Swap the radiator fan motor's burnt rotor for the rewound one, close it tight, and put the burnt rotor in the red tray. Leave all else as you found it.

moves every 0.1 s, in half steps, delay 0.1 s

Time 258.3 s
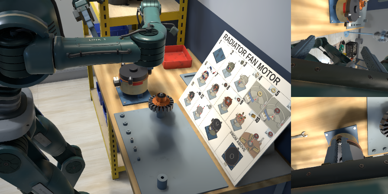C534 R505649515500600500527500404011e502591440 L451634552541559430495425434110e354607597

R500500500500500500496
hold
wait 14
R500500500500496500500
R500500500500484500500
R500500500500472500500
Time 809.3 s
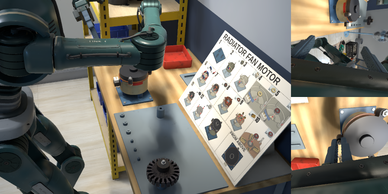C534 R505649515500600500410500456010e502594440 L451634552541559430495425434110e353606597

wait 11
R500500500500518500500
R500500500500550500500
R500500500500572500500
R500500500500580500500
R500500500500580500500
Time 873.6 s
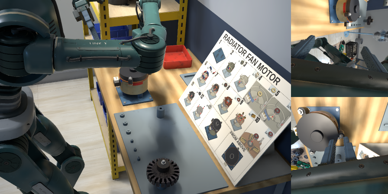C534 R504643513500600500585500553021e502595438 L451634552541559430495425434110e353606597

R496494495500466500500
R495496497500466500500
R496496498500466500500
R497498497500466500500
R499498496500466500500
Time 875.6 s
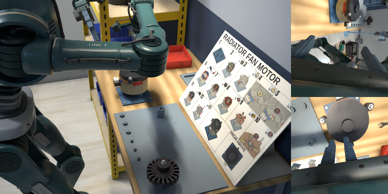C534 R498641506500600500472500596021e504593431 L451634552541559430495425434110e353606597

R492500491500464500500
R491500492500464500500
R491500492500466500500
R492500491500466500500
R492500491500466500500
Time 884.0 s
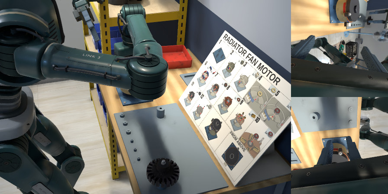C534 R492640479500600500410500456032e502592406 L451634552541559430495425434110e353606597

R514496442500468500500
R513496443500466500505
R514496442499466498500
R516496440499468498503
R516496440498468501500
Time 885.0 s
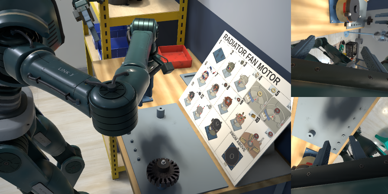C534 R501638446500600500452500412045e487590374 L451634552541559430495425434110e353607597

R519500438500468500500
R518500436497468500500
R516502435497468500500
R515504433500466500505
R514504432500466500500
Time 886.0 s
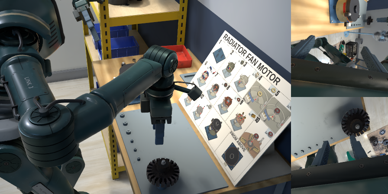C534 R510642411500600500511500401048e462589354 L451634552541559430495425434110e353607597

R515524446498474501500
R511526457498484501500
R507528471500492500500
R506528485499496498500
R502522496
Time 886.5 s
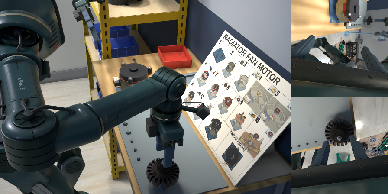C534 R513648399500600500528500404048e456588351 L451634552541559430495425434110e353607597

R500512500500500500500
R498506501
R500502500
hold
hold
R498502501
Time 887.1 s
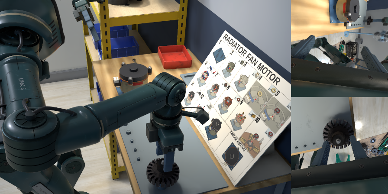C534 R513651399500600500528500404048e456589351 L451634552541559430495425434110e353607597

R498506501
R498508501
R501506502
R501506502
R500506500
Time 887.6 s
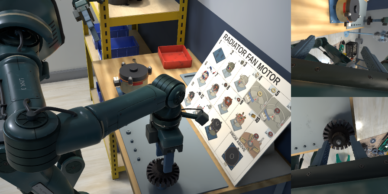C534 R513652399500600500528500404048e456589351 L451634552541559430495425434110e353607597

R500504500
R500502500
hold
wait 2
R500504500
R500508500
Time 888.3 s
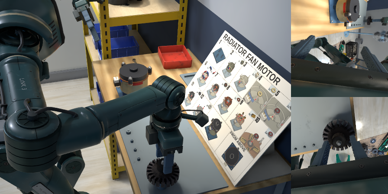C534 R513653399500600500528500404048e456589352 L451634552541559430495425434110e353607597

R500508500
R498508501500500500503
R498508501
R498508501500500500495
R500508500
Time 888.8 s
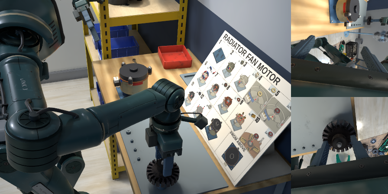C534 R513655400500600500528500404051e457589352 L451634552541559430495425434110e353607597

R501508502
hold
R500502500
hold
hold
R500500500500500500470
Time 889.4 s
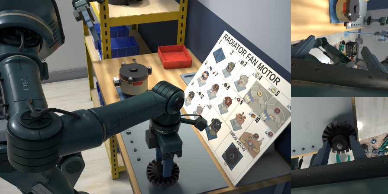C534 R513657400500600500528500404047e457589352 L451634552541559430495425434110e353607597

hold
hold
hold
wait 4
R500492500
R500484500
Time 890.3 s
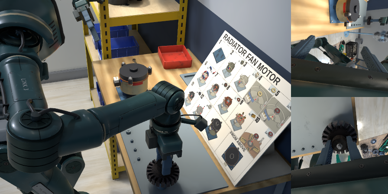C534 R513657400500600500528500404034e457589352 L451634552541559430495425434110e353607597

R500478500
R500476500
R500476500
R500478500
R500480500
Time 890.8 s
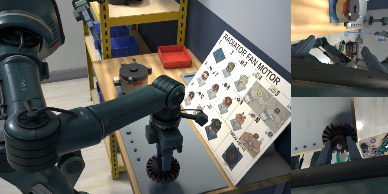C534 R513652400500600500528500404034e456589351 L451634552541559430495425434110e353607597

R500480500
R500478500
R500478500
R498480501
R498482501
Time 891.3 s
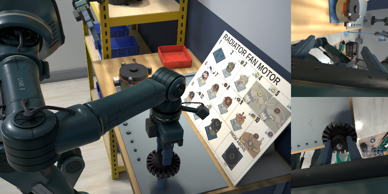C534 R513647399500600500528500404034e456588351 L451634552541559430495425434110e353607597

R500486500
hold
hold
hold
hold
R497484503
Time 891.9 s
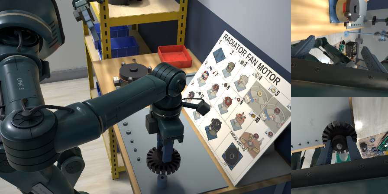C534 R513645400500600500528500404034e456588351 L451634552541559430495425434110e353607597

R496470508
R496460524500498500500
R496456539500494500500
R495458548500492500500e531492513
R496460552500490500500
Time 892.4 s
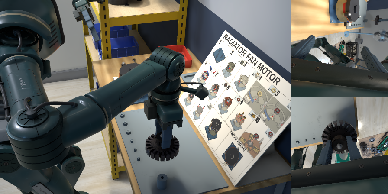C534 R512637405500600500530500405034e458588352 L451634552541559430495425434110e353607597

R496464555500490500500
R496466558500490500500
R496470558500490500500
R494474559500488500500e543492527 Le501500502
R497476562502488499500
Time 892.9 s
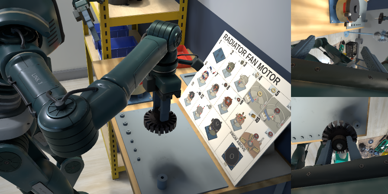C534 R511629421500600500539500408034e469587358 L451634552541559430495425434110e353606597

R499478565502490499500
R498482567502490496500
R498484567505490493500
R498488567506490492500
R500490570506490492500
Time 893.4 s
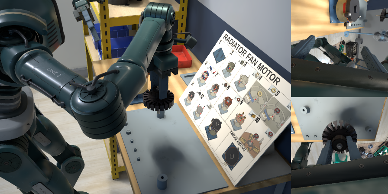C534 R510624438504600502548500412034e481586368 L451634552541559430495425434110e353606597

R502494568506492492500
R503494570506492492500
R502494568506490492500e531492541
R499494568506490492500
R500494570505490491500
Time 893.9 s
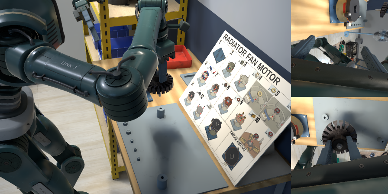C534 R511623457510599508556501417034e491585379 L451634552541559430495425434110e353606597

R503494567506490492500
R505492569506492492500
R505492569506492492500
R502494568505490491500
R500496570506490492500
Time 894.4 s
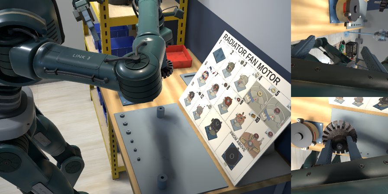C534 R512622476517598514563501422034e498584393 L451634552541559430495425434110e353606597

R499496571506490492500
R502498568506490492500
R505500569506492492500
R507500569506492492500
R510502569508494491500
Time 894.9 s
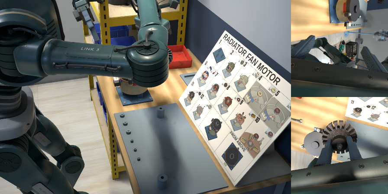C534 R512622495522595521569500428034e503585408 L451634552541559430495425434110e353606597

R510506566509494492500
R509508568509494492500
R510508569509494492500
R509510568511496491500
R510510566511496491500
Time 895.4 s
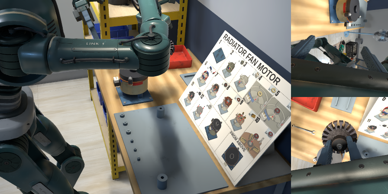C534 R515625513527592530573500432034e504586422 L451634552541559430495425434110e353606597

R512510565511494491500
R515512565509494492500
R515510565509496492500
R515506565510496490500
R513508567510494490500
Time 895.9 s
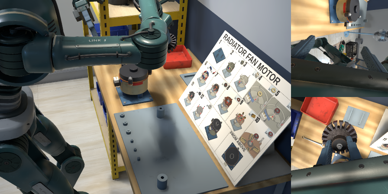C534 R519629531532587538576501435034e503589434 L451634552541559430495425434110e353606597

R513510567511494491500
R513512567511494491500
R512514565509496492500
R512516565509496492500
R512516562511494491500
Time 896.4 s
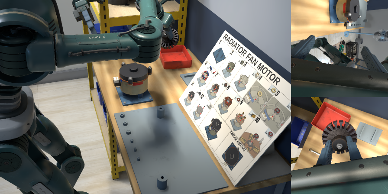C534 R522633550536581547579500439034e500592447 L451634552541559430495425434110e353606597

R515520560511494491500
R520524556509496492500
R520528553508496494500
R519530552508496494500
R516532544508498494500
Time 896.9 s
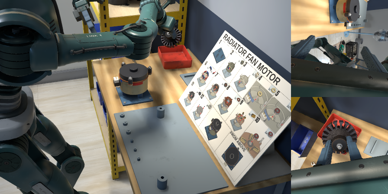C534 R527640565539574555582500443034e494597460 L451634552541559430495425434110e353606597

R512532537508498494500
R511528530
R512518521504498499500
R510510512504498499500
R506504508
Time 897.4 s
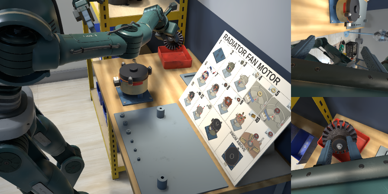C534 R530648574540571559583500444034e487602470 L451634552541559430495425434110e353606597

R503500503
R500498500502500499500
hold
hold
hold
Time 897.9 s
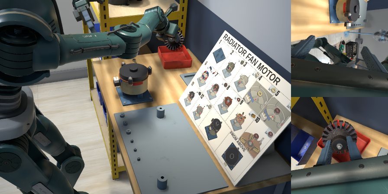C534 R531648575540570559583500444034e486602471 L451634552541559430495425434110e353606597

R500498500
R500502500
R500506500
R502510499
R502510499
R500508500502500499500
R500508500
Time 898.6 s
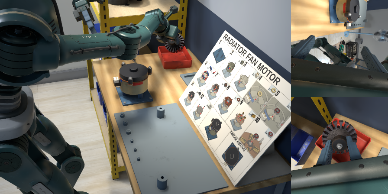C534 R531651574540570559583500444034e486603471 L451634552541559430495425434110e353606597

R500508500
R500510500
R498508501
R498508501
R500506500
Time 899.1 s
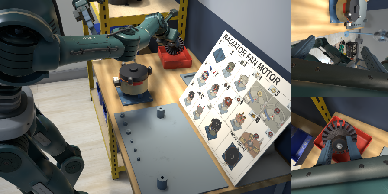C534 R531654575540570560583500444034e485605471 L451634552541559430495425434110e353606597

R500508500
R500508500
R500508500
R500508497
R500508497
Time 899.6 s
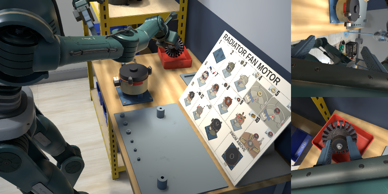C534 R531657575540570560583500444034e484606472 L451634552541559430495425434110e353606597

hold
hold
R500498500
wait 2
R500500500
R500502500
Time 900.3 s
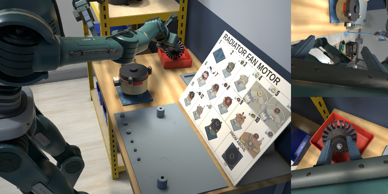C534 R531658574540570560583500444034e484607472 L451634552541559430495425434110e353606597

R499502498
R500502500
R500504500
R498504501
R501502502
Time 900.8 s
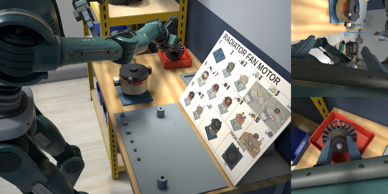C534 R531660574540570560583500444034e483608472 L451634552541559430495425434110e353606597

R501502502
R498502501
R497502500
R500502500
R502502499
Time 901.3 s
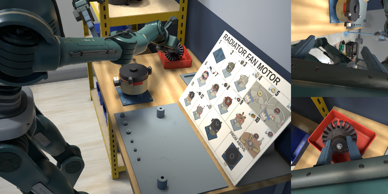C534 R531661574540570560583500444034e482608473 L451634552541559430495425434110e353606597

R498502501
R498504501
R498504501
R500504500
R502504499
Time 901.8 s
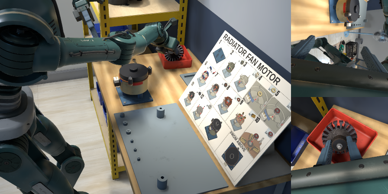C534 R531663575540570560583500444034e481609474 L451634552541559430495425434110e353606597

R502504499
R500498500
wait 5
R502498499
hold
hold
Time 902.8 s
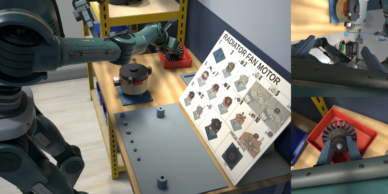C534 R531663575540569560583500444034e481609474 L451634552541559430495425434110e353606597

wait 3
R499500498502500499500
R497500497503500497500
R497500497505500496500
R500498500500500500500
hold
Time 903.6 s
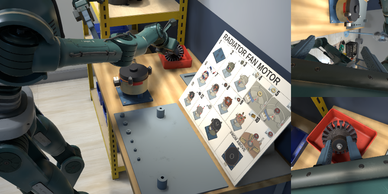C534 R531663574541567561583500444034e483610472 L451634552541559430495425434110e353606597

hold
hold
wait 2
R500498503502500499500
hold
hold
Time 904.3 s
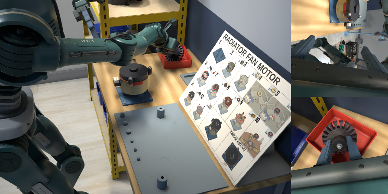C534 R531663574541568560583500444034e482609473 L451634552541559430495425434110e353606597

R500498500
hold
hold
hold
R500500500
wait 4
R500500500500500500505
hold
R500502500500500500515
hold
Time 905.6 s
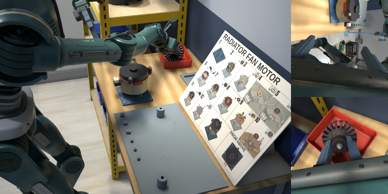C534 R531663575541568561583500444034e482609473 L451634552541559430495425434110e353606597

hold
R500500500500500500492
hold
hold
R500500500500500500506
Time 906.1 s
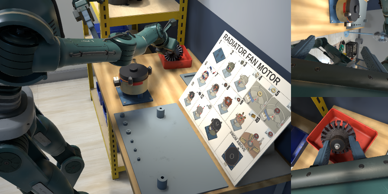C534 R531663575541568561583500444041e482609473 L451634552541559430495425434110e353606597

hold
hold
hold
R502500499500500500506
hold
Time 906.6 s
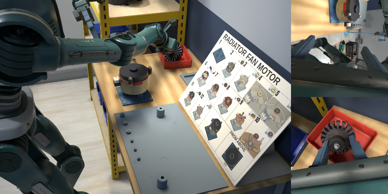C534 R531663575541568561583500444047e482609473 L451634552541559430495425434110e353606597

hold
hold
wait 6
R495490494500500500506
R490480485500500500512
R484470471
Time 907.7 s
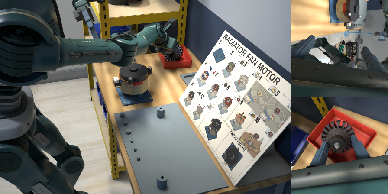C534 R530662574541568561583500444059e483609472 L451634552541559430495425434110e353606597

R478464464500500500504
R477458462
R475458463498500501504
R475456461497500503500
R476458458495502504504
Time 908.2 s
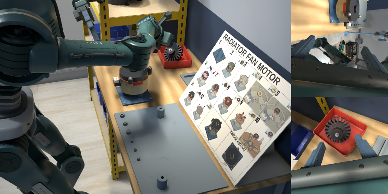C534 R524652564541569560583499444071e494605458 L451634552541559430495425434110e353606597

R477460457494502505500
R477462457492502506505
R480462457491502508500
R482458456489502509504
R482458456489502509500
